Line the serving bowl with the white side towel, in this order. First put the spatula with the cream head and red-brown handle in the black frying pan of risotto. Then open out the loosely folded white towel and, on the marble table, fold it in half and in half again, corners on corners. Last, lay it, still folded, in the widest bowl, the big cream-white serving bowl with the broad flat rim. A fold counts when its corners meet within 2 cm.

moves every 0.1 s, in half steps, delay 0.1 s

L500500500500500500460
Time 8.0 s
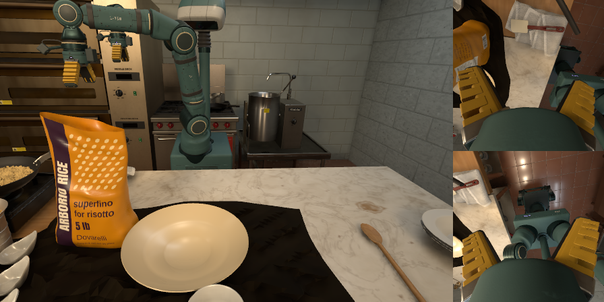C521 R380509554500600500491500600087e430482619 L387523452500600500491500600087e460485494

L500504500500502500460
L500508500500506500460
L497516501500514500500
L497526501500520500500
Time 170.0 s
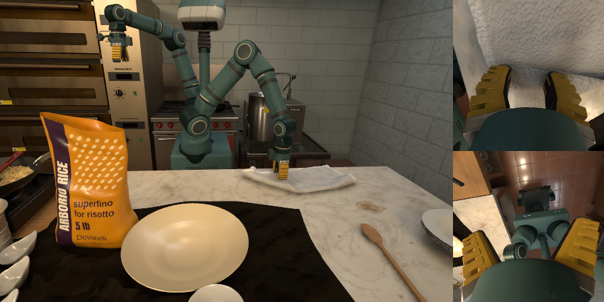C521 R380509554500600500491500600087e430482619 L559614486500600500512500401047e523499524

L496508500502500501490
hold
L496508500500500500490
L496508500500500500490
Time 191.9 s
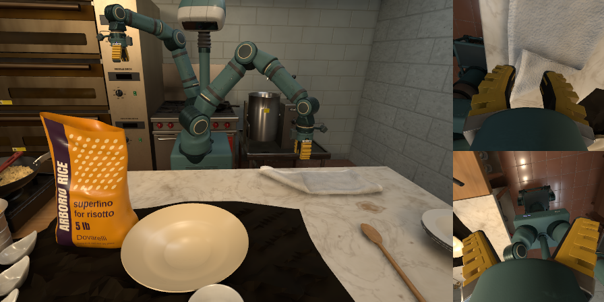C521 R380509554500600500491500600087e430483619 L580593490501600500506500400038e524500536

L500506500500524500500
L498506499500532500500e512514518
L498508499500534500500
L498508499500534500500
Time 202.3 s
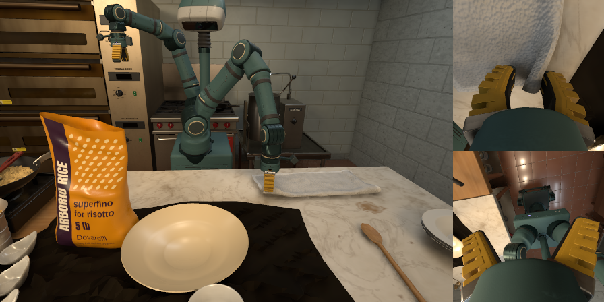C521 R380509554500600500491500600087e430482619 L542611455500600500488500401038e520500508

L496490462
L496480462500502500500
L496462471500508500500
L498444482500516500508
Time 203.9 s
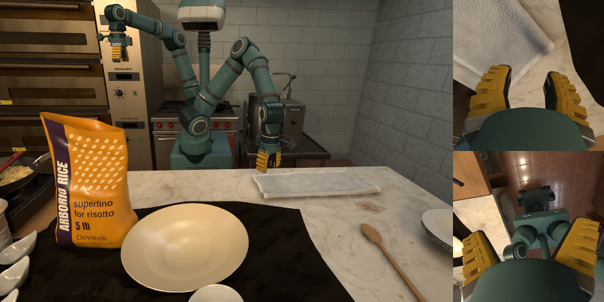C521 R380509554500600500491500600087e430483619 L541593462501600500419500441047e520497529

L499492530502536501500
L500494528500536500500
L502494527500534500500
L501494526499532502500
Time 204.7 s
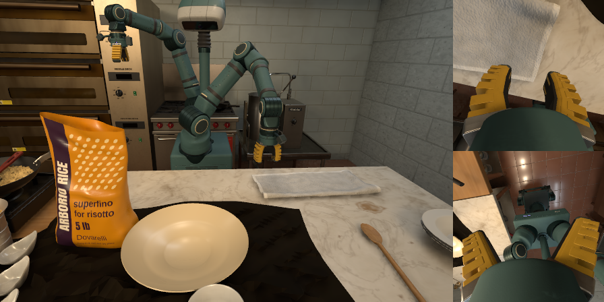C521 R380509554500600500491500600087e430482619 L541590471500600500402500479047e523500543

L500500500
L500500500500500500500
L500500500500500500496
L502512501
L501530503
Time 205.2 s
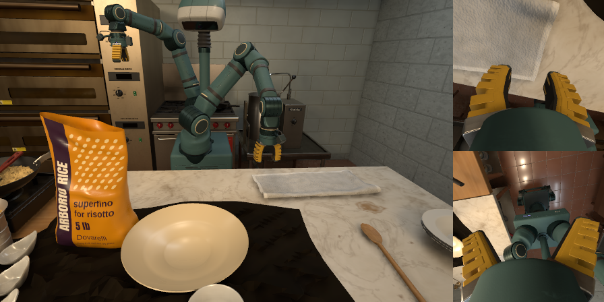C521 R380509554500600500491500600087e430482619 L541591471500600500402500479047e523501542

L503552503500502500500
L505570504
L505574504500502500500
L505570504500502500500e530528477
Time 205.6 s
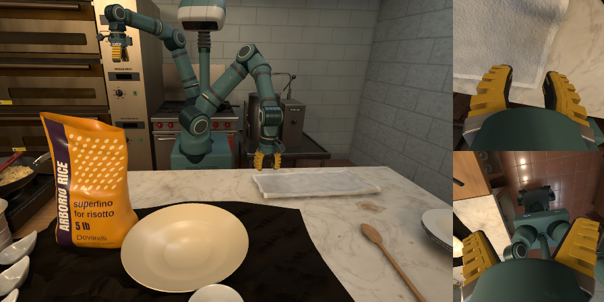C521 R380509554500600500491500600087e430482619 L542603472500600500402500480045e529504537

L503556503
L501540503
L499526502
L500518500500500500484
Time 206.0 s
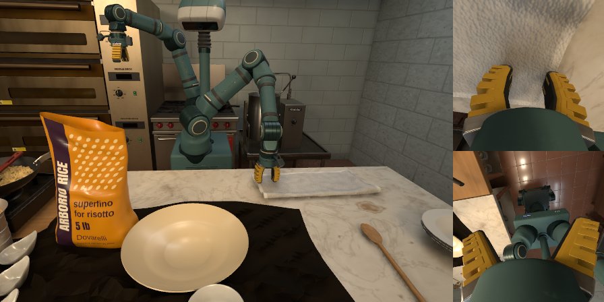C521 R380509554500600500491500600087e430483619 L543615473500600500402500481045e533509534

L500510500
L499506502500500500490
L499506504500500500490
L499506504500500500490
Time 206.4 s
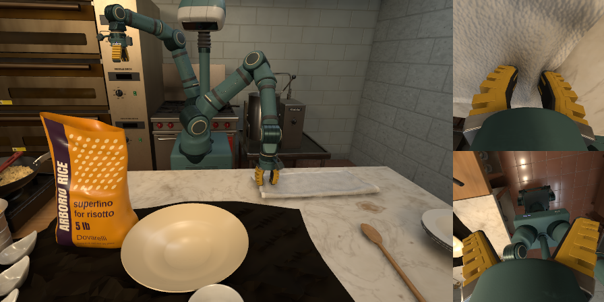C521 R380509554500600500491500600087e430483619 L543616473500600500402500481031e533509533

L499506504500502500490
L498506506500502500490
L499506504502500501490
L499506502502500501490
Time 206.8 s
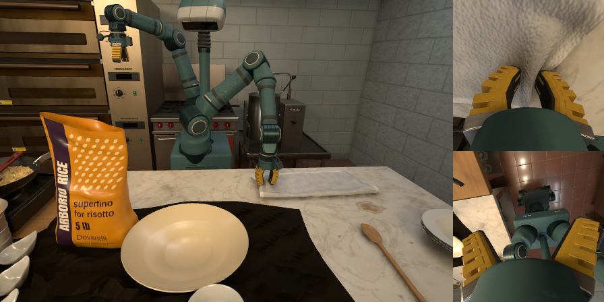C521 R380509554500600500491500600087e430483619 L543616473500600500402500481025e533509534

L500506500500500500490
L500506500500500500490
L500506500500500500491
L500506500500500500492
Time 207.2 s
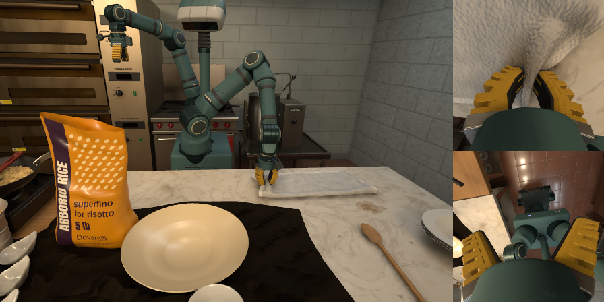C521 R380509554500600500491500600087e430483619 L543616473500600500402500481017e533509533

L499506502500500500491
L500506500502500501491
L500506500502500501495
L500506500499500502494
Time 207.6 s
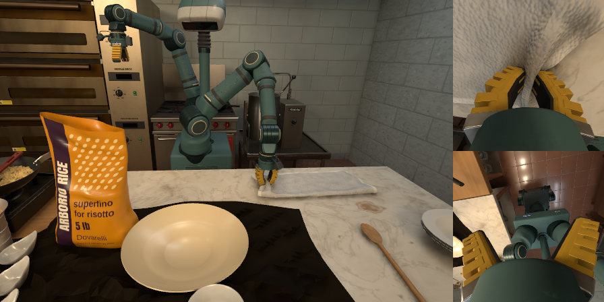C521 R380509554500600500491500600087e430483619 L543616474500600500402500481012e533509533

L500504500499500502494
hold
L500506500
hold
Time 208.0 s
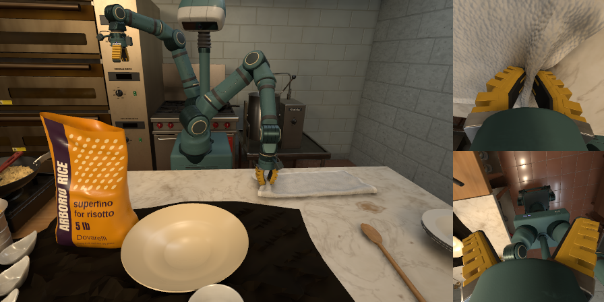C521 R380509554500600500491500600087e430483619 L543616474500600500402500481008e533509534

L500506500500500500500
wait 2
L504496501
L512486503
L525470503
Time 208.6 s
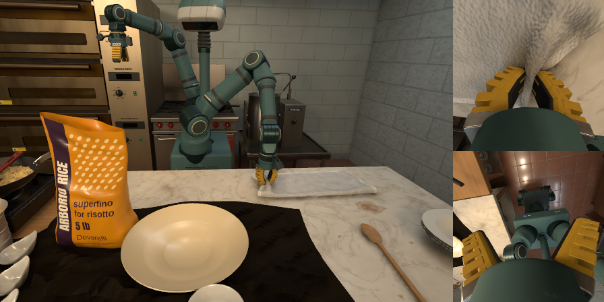C521 R380509554500600500491500600087e430483619 L544615474500600500402500481008e533508535

L535454503
L547450506
L559454508
L570456508e508514529
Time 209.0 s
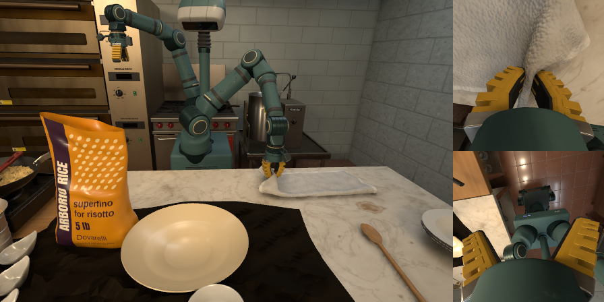C521 R380509554500600500491500600087e430483619 L552606475500600500402500481008e531508541

L574462508
L579468512
L579476512
L582484511
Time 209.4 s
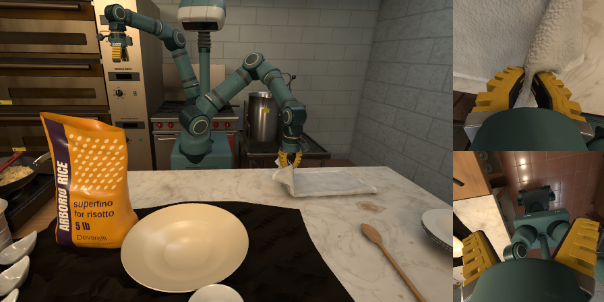C521 R380509554500600500491500600087e430483619 L571597478499600500402499481008e534512545

L586492510
L586496510
L584498509
L578506509
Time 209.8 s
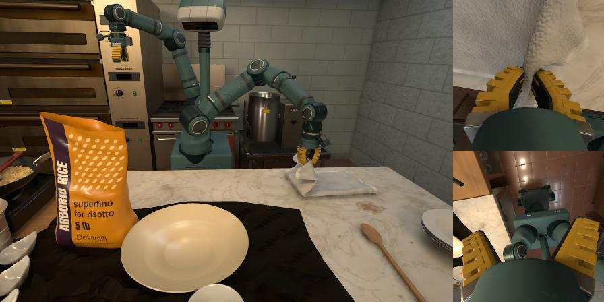C521 R380509554500600500491500600087e430483619 L588596480499600500402499481008e540520543

L574514509
L567524509
L564530508
L558532505
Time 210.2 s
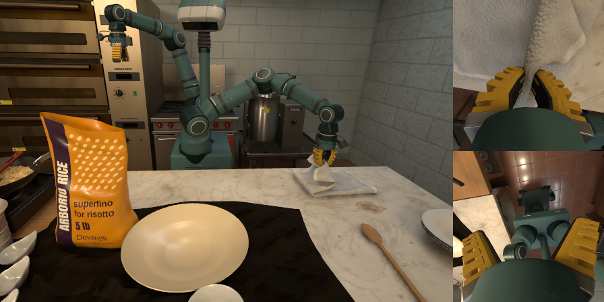C521 R380509554500600500491500600087e430483619 L603600482499600500402499481008e547530539

L552528505
L539522505
L527514502
L513506501
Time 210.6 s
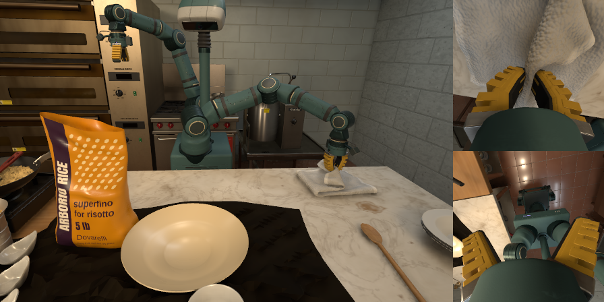C521 R380509554500600500491500600087e430483619 L614605483499600500402499481008e550537535

hold
hold
hold
hold
hold
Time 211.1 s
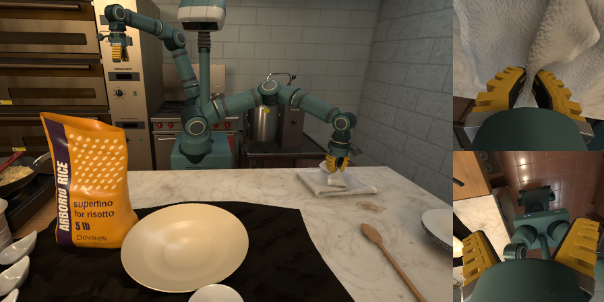C521 R380509554500600500491500600087e430483619 L615606483500600500402500481008e550538535

L504506500
L509512499
L513520499
L517524500
L515522500
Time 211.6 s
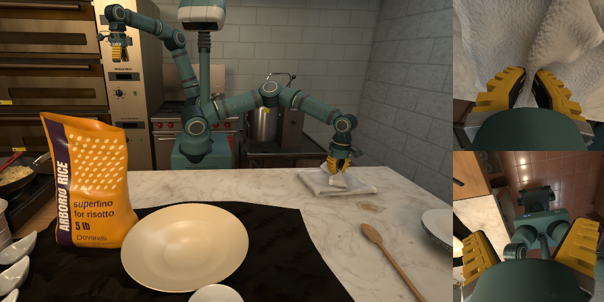C521 R380509554500600500491500600087e430483619 L617609483500600500402500481008e552542533

L511514500501500498500
L504508500
hold
hold
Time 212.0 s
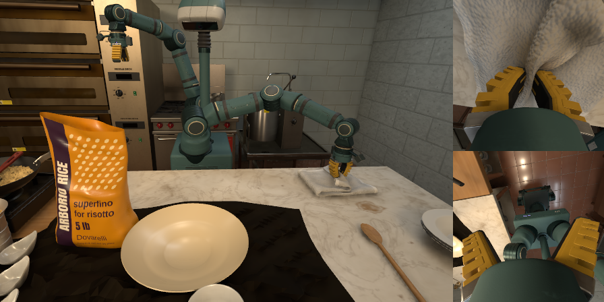C521 R380509554500600500491500600087e430483619 L619611483500600500402500481008e553543532

hold
L500500500500500500530
hold
hold
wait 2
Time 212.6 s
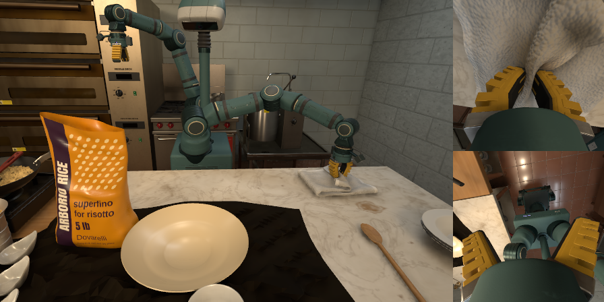C521 R380509554500600500491500600087e430483619 L619611483500600500402500481037e553543532

hold
hold
hold
L504500500
L511498500
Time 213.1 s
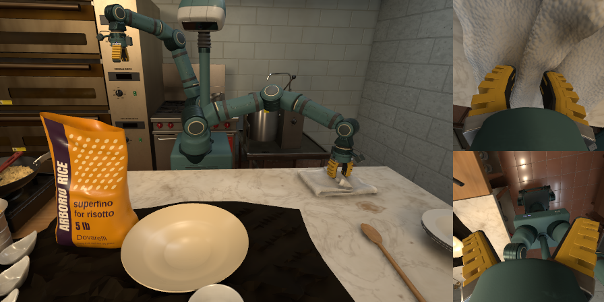C521 R380509554500600500491500600087e430483619 L619611483500600500402500481038e553544532

L522496500498498499500
L533492498
L543488495498500495500
L545486494497500490500
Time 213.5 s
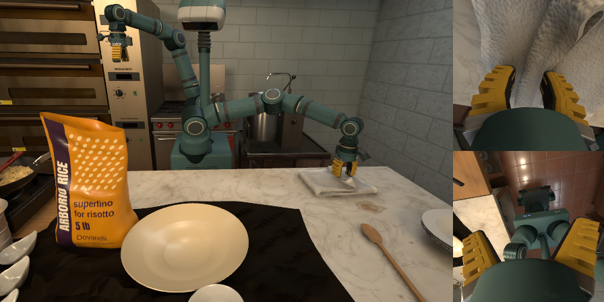C521 R380509554500600500491500600087e430483619 L627609482503600499402502481038e554548527

L544476498496500488500
L536464501497502486500
L517448507499504491500
L492438514501508503500
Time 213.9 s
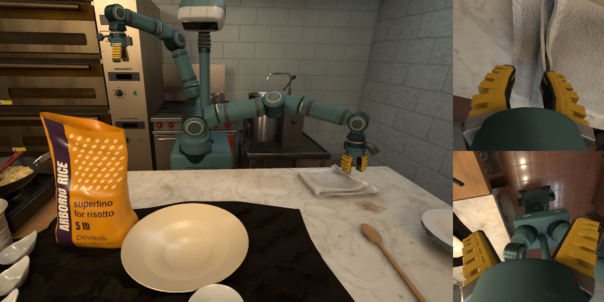C521 R380509554500600500491500600087e430483619 L633602483509600497402509482038e554547524

L478438517503508510500
L476454517504506512500
L483472511503504510500
L492490503
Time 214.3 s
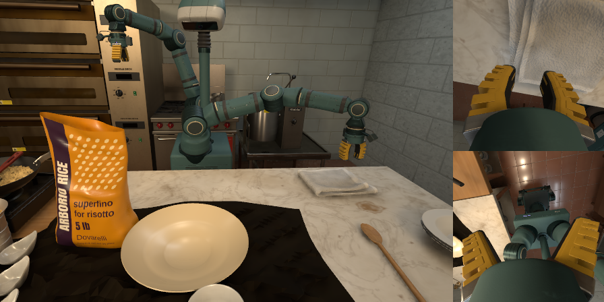C521 R380509554500600500491500600087e430483619 L628591486502600499401502487038e552542526

L497498501502502501500
hold
L500500500500500500500
L501506503500500500503
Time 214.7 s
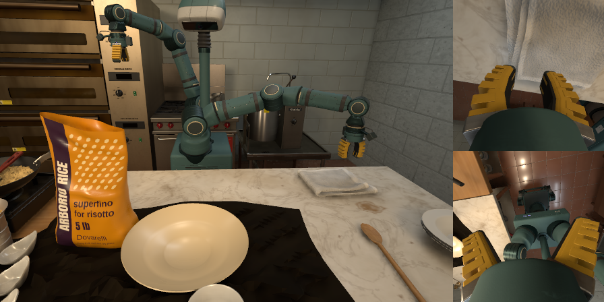C521 R380509554500600500491500600087e430483619 L628591486502600499401502488038e552542526

L500516511
L499530523499498502500
L500544534501498503500
L500552539501498503500
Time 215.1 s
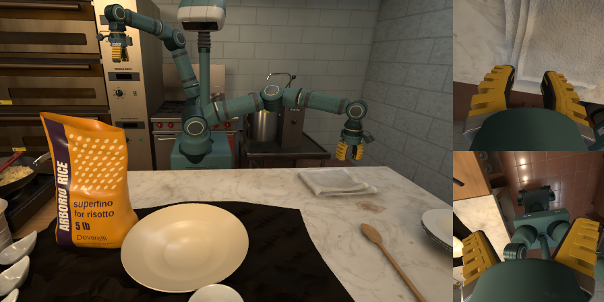C521 R380509554500600500491500600087e430483619 L628598491501600500401501487042e553543530

L499554536
L499548530
L498542521
L497536512
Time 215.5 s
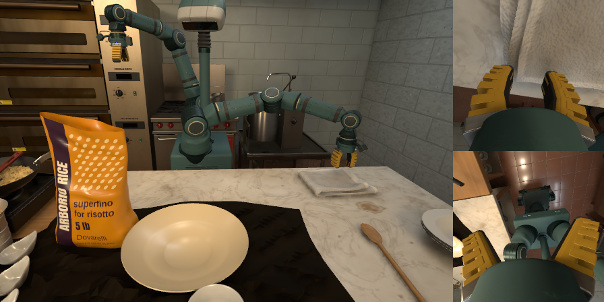C521 R380509554500600500491500600087e430483619 L628610498500600500401500486042e553547536

L499530504
L499526502
L500520500e502504494
L500510500500500500490e501496492
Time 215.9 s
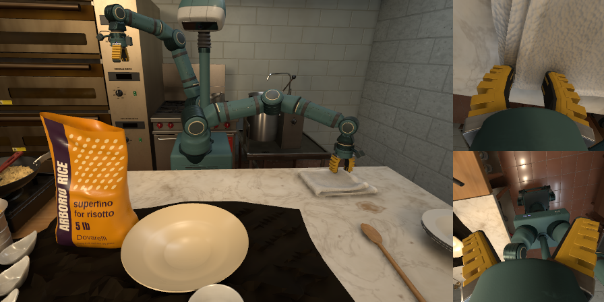C521 R380509554500600500491500600087e430483619 L627614498500600500401500486042e554549536

L501504503500500500490
L501506503500500500490
L500506504
L500504504502500501490
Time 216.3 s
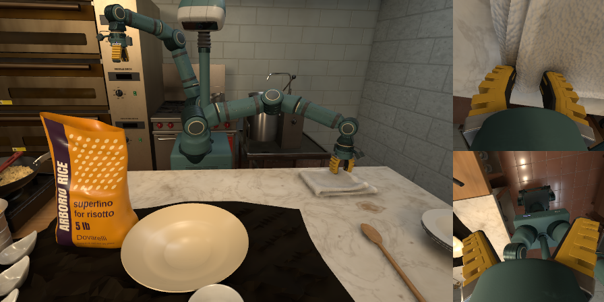C521 R380509554500600500491500600087e430483619 L627615499500600500401500486035e554548536

L500506504502500501490
L499506504500500500490
L500504504500500500490
L501504503500500500490
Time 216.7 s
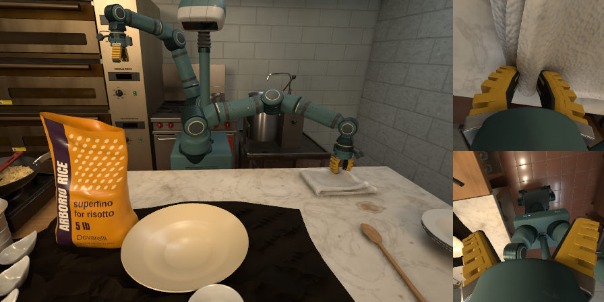C521 R380509554500600500491500600087e430483619 L627614499500600500401500486026e554548536

L500506500500500500490
L500504500500500500490
L502504501501500498491
L502506501501500498493
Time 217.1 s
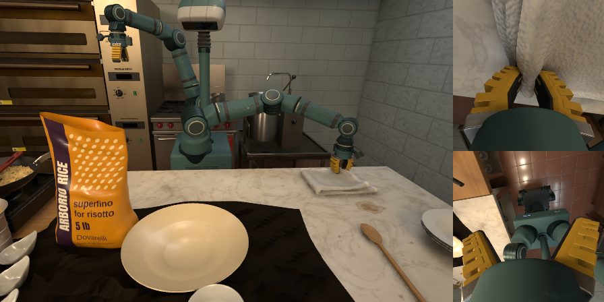C521 R380509554500600500491500600087e430483619 L627615499500600500401500486016e554548536

L500506500500500500493
L502506501500500500493
L502504501500500500494
L500506500500500500495
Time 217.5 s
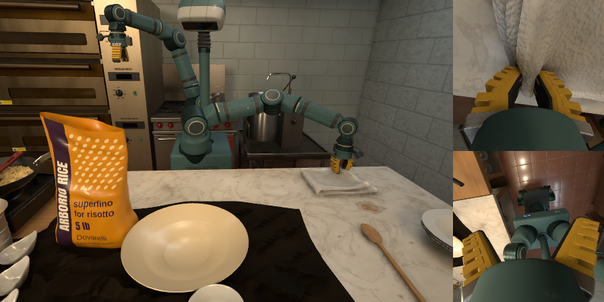C521 R380509554500600500491500600087e430483619 L627614499500600500401500486014e554548536

L500506500500500500495
L502506501500500500495
hold
hold
hold
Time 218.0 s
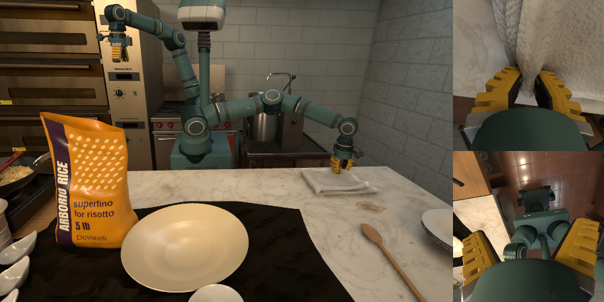C521 R380509554500600500491500600087e430483619 L627615499500600499401500487012e554548536

hold
L500506500
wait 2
L502500501
L503494499
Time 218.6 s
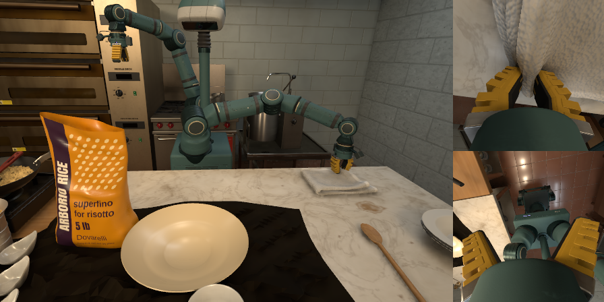C521 R380509554500600500491500600087e430483619 L627614499500600499401500487012e554548536

L503486499
L503480499
L504480500
L503484499
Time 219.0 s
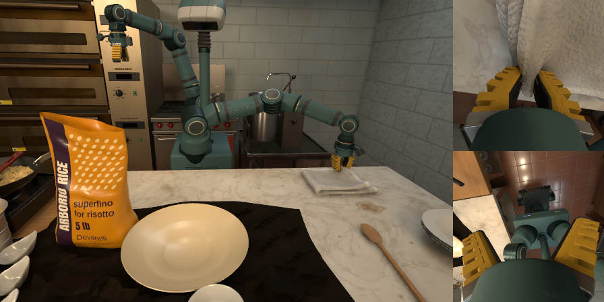C521 R380509554500600500491500600087e430483619 L628610499500600500401500486012e553547536

hold
hold
hold
L502500501500500500536
hold
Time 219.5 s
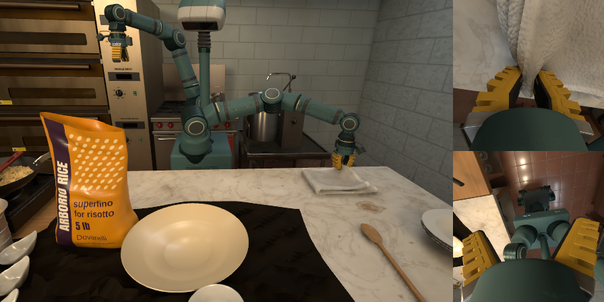C521 R380509554500600500491500600087e430483619 L628610499500600500401500486012e553547535

L500500500
hold
hold
hold
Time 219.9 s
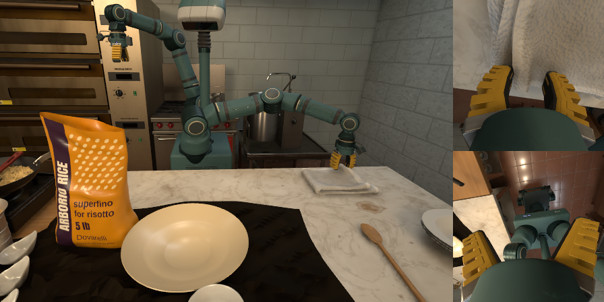C521 R380509554500600500491500600087e430483619 L628610499500600500401500486044e553547535

L502498501501500498500
L504494500501502496500
L508488501501504492500
L511482500503506488500
